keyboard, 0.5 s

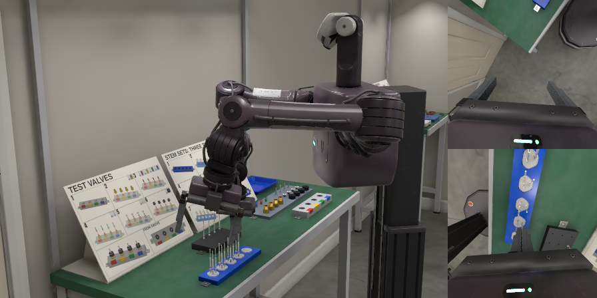R 26 640 1598, 0 100 1, -96 0 29, 1. L -50 460 1170, -24 96 12, 97 25 -2, 110. Base. Camera 1519, 0 22 97, 100 2 0

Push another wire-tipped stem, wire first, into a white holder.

R> r9 z11
